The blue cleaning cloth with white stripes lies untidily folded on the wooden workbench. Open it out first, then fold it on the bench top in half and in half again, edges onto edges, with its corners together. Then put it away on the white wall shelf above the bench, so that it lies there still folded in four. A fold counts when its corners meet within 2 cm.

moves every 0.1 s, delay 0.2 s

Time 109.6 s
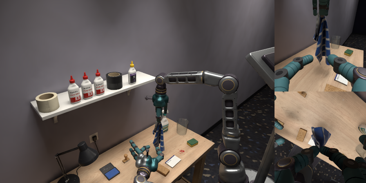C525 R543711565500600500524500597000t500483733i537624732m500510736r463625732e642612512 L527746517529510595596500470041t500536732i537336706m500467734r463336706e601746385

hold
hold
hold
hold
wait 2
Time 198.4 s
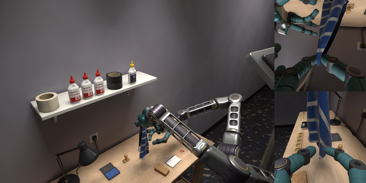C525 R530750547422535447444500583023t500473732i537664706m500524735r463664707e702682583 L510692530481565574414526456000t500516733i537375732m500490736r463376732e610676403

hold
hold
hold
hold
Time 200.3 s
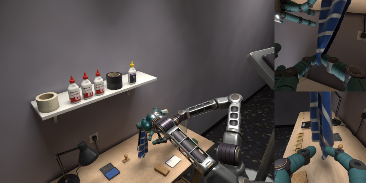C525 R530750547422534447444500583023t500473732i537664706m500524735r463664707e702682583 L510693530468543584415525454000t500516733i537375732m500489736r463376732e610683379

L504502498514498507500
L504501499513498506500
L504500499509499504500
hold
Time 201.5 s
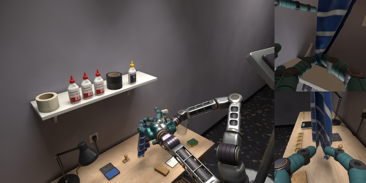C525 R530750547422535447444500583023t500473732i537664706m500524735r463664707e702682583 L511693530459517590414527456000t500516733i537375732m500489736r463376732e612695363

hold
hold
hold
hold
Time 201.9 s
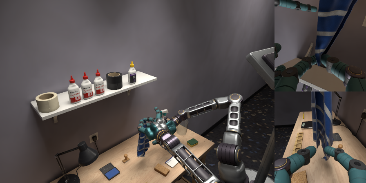C525 R530750547422535447444500583023t500473732i537664706m500524735r463664707e702682583 L511693530459517590414527456000t500516733i537375732m500489736r463376732e612695363

hold
hold
hold
hold
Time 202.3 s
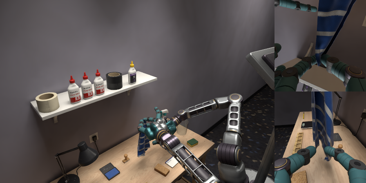C525 R530750547422535447444500583023t500473732i537664706m500524735r463664707e702682583 L511693530459517590414527456000t500516733i537375732m500489736r463376732e612695363

hold
hold
hold
hold
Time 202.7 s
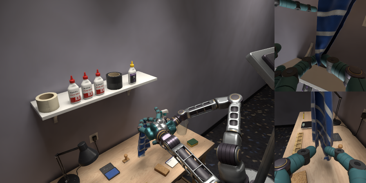C525 R530750547422535447444500583023t500473732i537664706m500524735r463664707e702682583 L511693530459517590414527456000t500516733i537375732m500489736r463376732e612695363

hold
hold
hold
hold
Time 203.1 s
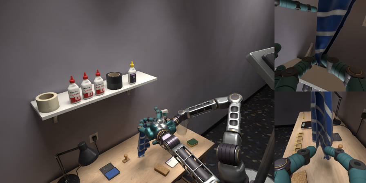C525 R530750547422535447444500583023t500473732i537664706m500524735r463664707e702682583 L511693530459517590414527456000t500516733i537375732m500489736r463376732e612695363

hold
hold
hold
hold
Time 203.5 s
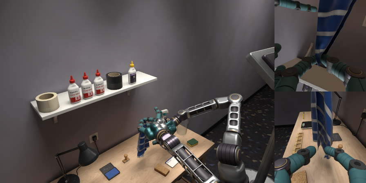C525 R530750547422535447444500583023t500473732i537664706m500524735r463664707e702682583 L511693530459517590414527456000t500516733i537375732m500489736r463376732e612695363

hold
R498503491500502501500t500499500m500501500
R495507483500504501500
R491508481
R489505486
R486505489
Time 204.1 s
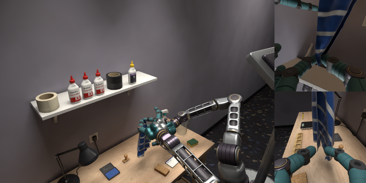C525 R528752544421534449446500584024t500473732i537664706m500525735r463664707e702684584 L511693530459517589414527456000t500516733i537375732m500489736r463376732e612695363

R487505491
R493502494
R499499498
hold
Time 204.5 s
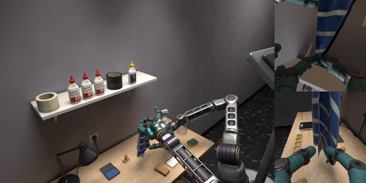C525 R522755539420534450446500584025t500472732i537664706m500525735r463664707e696687588 L511694530459517589414527455000t500516733i537375732m500489736r463376732e612695363

hold
hold
hold
hold
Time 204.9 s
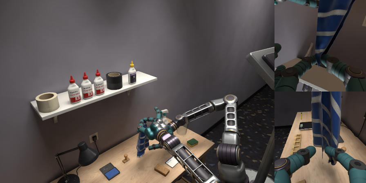C525 R522755539420534450447500585025t500472732i537664706m500525735r463664707e696687589 L511693530459517590414527456000t500516733i537375732m500489736r463376732e612695363

hold
hold
hold
hold
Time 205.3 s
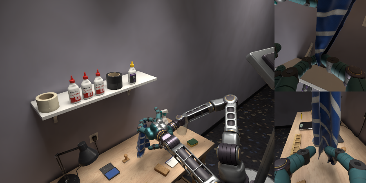C525 R522756539420534450447500585025t500472732i537664706m500525735r463664707e696687589 L511693530459517590414527456000t500516733i537375732m500489736r463376732e612695363

hold
hold
hold
hold
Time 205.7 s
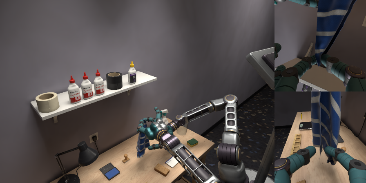C525 R522756539420534450447500585025t500472732i537664706m500525735r463664707e696687589 L511693530459517590414527456000t500516733i537375732m500489736r463376732e612695363

hold
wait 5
Rt500504500m500495500
Rt500505500
Rm500495500
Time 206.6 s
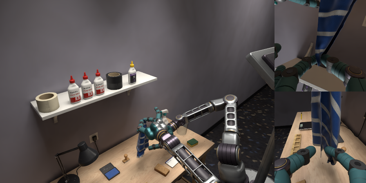C525 R522756539420534450447500585025t500472732i537664706m500525735r463664707e696687589 L511693530459517590414527456000t500516733i537375732m500489736r463376732e612695363

Rt500505500m500495500
Rt500505500m500495500
Rt500505500m500495500
Rt500505500m500495500
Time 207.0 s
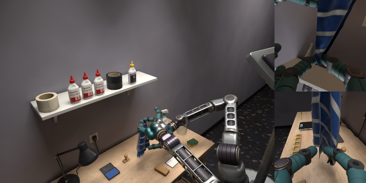C525 R522756539420534450447500585015t500477732i537664706m500520735r463664707e696687589 L511693530459517590414527456000t500516733i537375732m500489736r463376732e612695363

Rt500505500m500495500
Rt500505500m500495500
Rt500505500m500494500
Rt500505500m500494500
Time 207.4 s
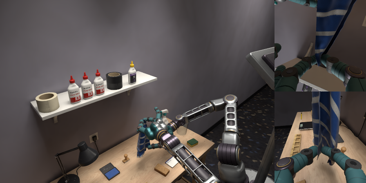C525 R522756539420534450447500585003t500483732i537664706m500514735r463664707e696687589 L511693530459517590414527456000t500516733i537375732m500489736r463376732e612695363

Rt500506500m500493499
Rt500504499i500500501m500494498
Rt500507497i500496504m500489495r500497503
Rt500510495i500490508m500484493r500491508
Ri500490508m500484493r500488510
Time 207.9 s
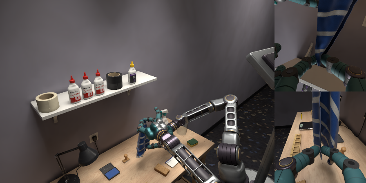C525 R522756539420534450447500585000t500485733i537664706m500512737r463664707e696687589 L511693530459517590414527456000t500516733i537375732m500489736r463376732e612695363

Ri500490508r500488509
Rt500510496i500490507r500488509
Ri500490507r500489507
Ri500489507r500489507
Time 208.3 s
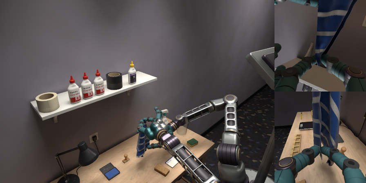C525 R522756539420534450447500585000t500485733i537654715m500512736r463653716e696687589 L511693530459517590414527456000t500516733i537375732m500489736r463376732e612695363

Ri500489507r500489507
Ri500489506r500489506
Ri500489506r500491505
Ri500489506
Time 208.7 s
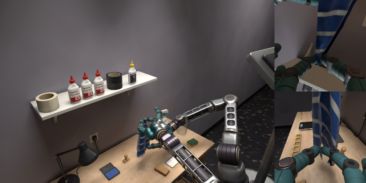C525 R522756539420534450447500585000t500485733i537641723m500512736r463640725e696687589 L511693530459517590414527456000t500516733i537375732m500489736r463376732e612695363

Ri500490505r500494502
hold
Ri500496502r500496502
Rr500497502
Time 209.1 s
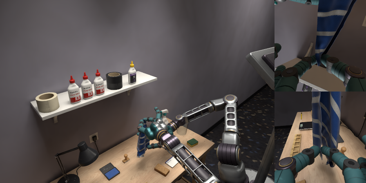C525 R522756539420534450447500585000t500485733i537628730m500512736r463630730e696687589 L511693530459517590414527456000t500516733i537375732m500489736r463376732e612695363

hold
hold
hold
Rr500499500
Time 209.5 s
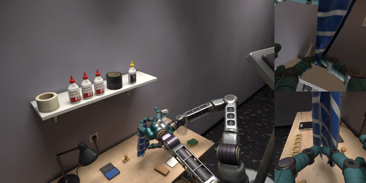C525 R522756539420534450447500585000t500485733i537625732m500512736r463625732e696687589 L511693530459517590414527456000t500516733i537375732m500489736r463376732e612695363

hold
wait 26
R513494505502499499500 L505497500497498494500
R525490510504499498500 L508496501494496487500
R533486515505499497500 L511491502492494485500
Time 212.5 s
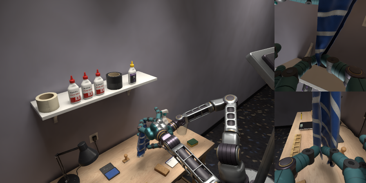C525 R522756539420534450447500585000t500485733i537624732m500512736r463624733e696687589 L511694530459517589415527455000t500516733i537375732m500489736r463376732e612695363

R531486515505498497500 L511493501491494485500
R528487518504497497500 L509494502491494484500
R526487520504497498500 L509495503491494484500
R525486523504497498500 L511494506491494485500e507469532
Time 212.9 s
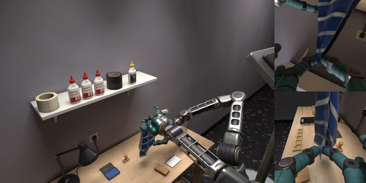C525 R534751545423541452445496584000t500485733i537624732m500512736r463624733e704675579 L515693530458535584426540446000t500516733i537375732m500489736r463376732e617676368

R524484524504497497500 L513493506491494485500
R522484524505498497500 L512494506491494485500
R520483525506498498500 L512495506492493485500
R519483527509497499500 L514497507496489484500
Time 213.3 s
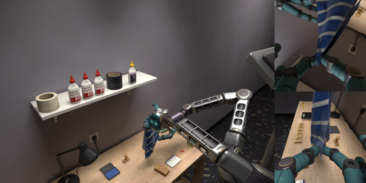C525 R544746554426547452443493582000t500485733i537624732m500512736r463624733e709666570 L518692532462553576441549436000t500516733i537375732m500489737r463376732e621664379

R519481529513495500500 L516498508501483484500
R520481531516495500500 L517499508503480484500
R519480533517495500500 L520500509503480484500
R517481534517496500500 L520502510502480484500
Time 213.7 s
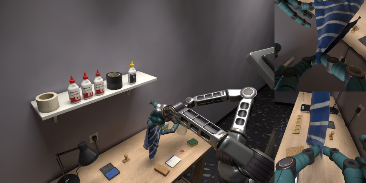C525 R552739566428555457439481577000t500485733i537624732m500512736r463624733e712658562 L523692535463564567467559426000t500516733i537375732m500489736r463376732e625654390

R515482535517496500500 L520505512502480484500
R512483536517496500500e498494494 L521505513503481484500
R509483536517496500500 L521505513503481484500
R506484535517496500500 L520505514503481484500
